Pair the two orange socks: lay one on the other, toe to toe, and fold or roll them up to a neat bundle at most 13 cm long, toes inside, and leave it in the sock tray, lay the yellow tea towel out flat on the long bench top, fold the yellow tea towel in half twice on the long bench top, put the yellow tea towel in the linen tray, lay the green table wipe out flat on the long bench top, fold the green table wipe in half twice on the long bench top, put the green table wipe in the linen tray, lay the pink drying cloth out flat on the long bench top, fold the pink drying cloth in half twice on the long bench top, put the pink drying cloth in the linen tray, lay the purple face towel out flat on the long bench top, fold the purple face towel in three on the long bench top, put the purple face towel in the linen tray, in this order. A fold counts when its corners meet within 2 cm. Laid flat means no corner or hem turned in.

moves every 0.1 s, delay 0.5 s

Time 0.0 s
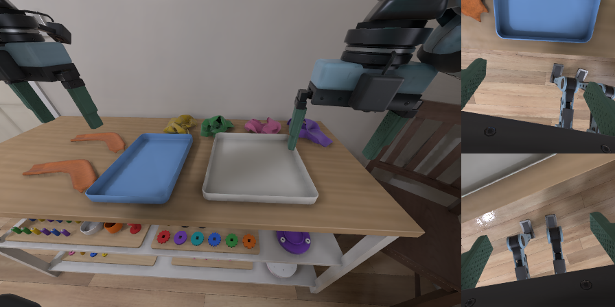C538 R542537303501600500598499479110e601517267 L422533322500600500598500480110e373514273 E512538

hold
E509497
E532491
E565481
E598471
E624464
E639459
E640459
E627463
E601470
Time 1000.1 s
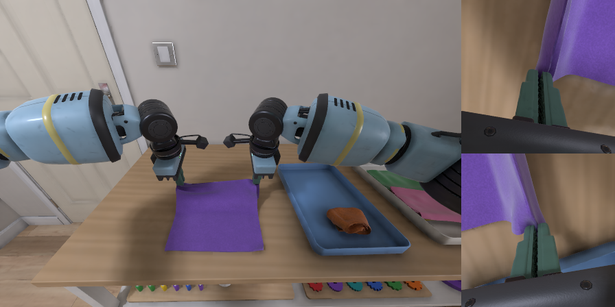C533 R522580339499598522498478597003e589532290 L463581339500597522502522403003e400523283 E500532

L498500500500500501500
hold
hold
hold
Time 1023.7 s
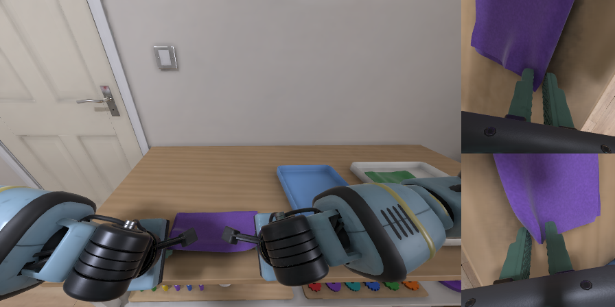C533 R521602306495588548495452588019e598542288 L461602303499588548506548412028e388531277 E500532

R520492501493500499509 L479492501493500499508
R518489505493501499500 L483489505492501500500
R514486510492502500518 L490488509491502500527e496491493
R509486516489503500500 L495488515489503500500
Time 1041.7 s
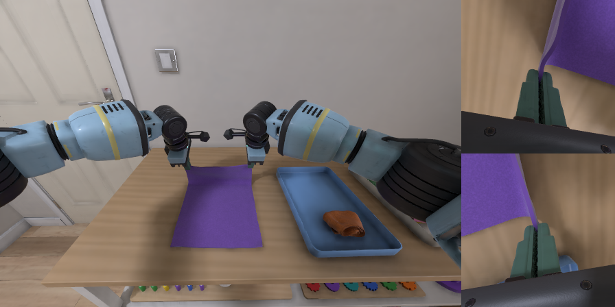C533 R520584364497593536499464593002e579537294 L461587366501594535502535406002e409530289 E500532

R500512489505500500500 L500510489504500500500
R500511489505500500500 L500509490505500500500
R501513489505500500500 L500511489505500500500
R500512489505500500500 L500511489505500500500
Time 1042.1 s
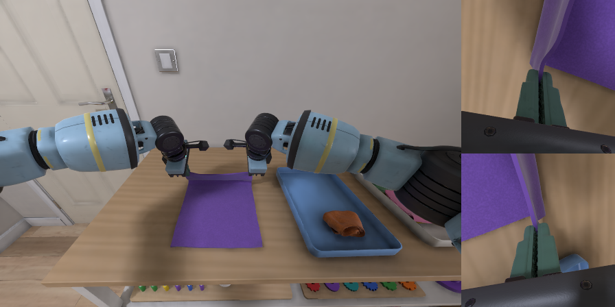C533 R520588359497591542499458591002e585539293 L461591361501591542502542409002e403530287 E500532

R500511488505500500500 L500510489505500500500
R500511488505500500500 L500509490505500500500
R501511488505500500500 L500510490505500500500
R501511488505500500500 L500510490505500500500
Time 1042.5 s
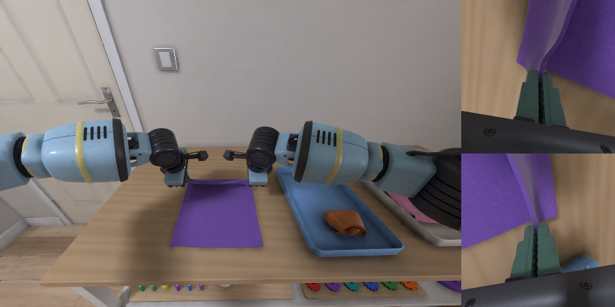C533 R520592354497588548499452588002e589540292 L461595356501588548502548412002e399530285 E500532

R500508490504500500500 L500509492504500500500
R500505494503500500500 L499506495503500500500
R500503497
hold
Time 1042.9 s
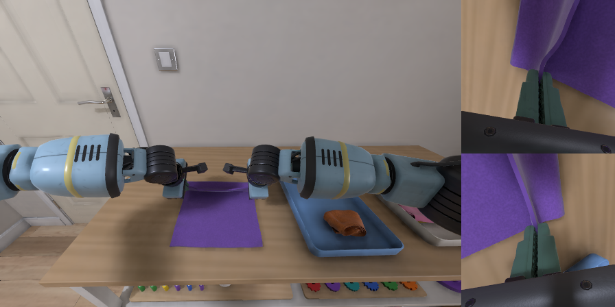C533 R520597349497584555499445584002e592543291 L461599351501584555502555416002e396532284 E500532

L501500500
hold
hold
R500501498 L500500498501500501500
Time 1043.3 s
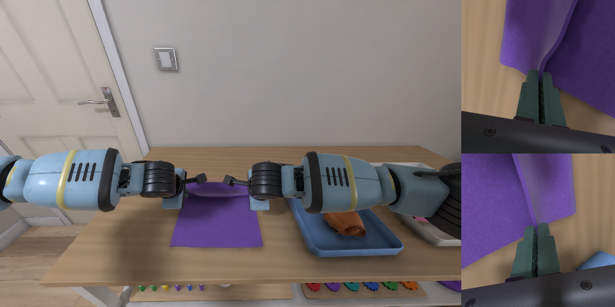C533 R521600345497581559499441581002e594544290 L461602348501581559502559419002e395534283 E500532

R501502496501500500500 L500501496
R501503494502500500500 L500502495502500500500
R500504492502500500500 L500503494
R500504492502500500500 L500504492502500500500
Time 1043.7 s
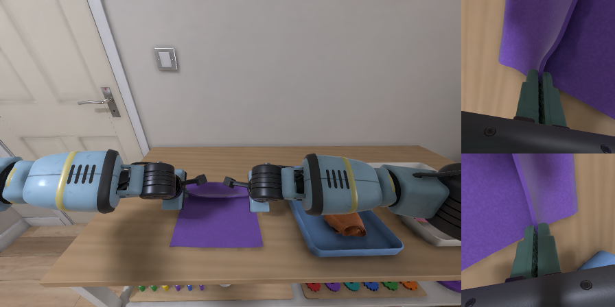C533 R521601345497581559499441581002e594544290 L461602348501581559502559419002e395534283 E500532

R500504493503500500500 L500504493503500500500
R500503494503500500500 L500504493503500500500
R499504494503500500500 L499503494503500500500
R499504495 L499503495
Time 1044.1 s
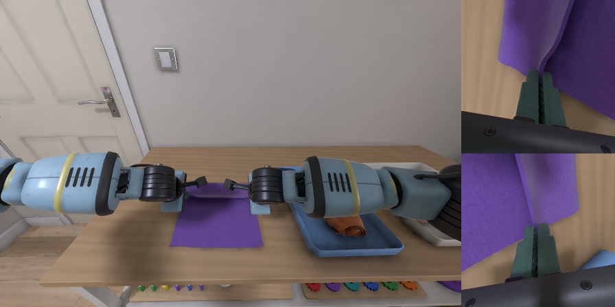C533 R521602342497579561499439579002e595545290 L461603346500580560502560420002e394535283 E500532

R500503496 L500502497501500500500
R500501498501500500500 L500501498
hold
hold
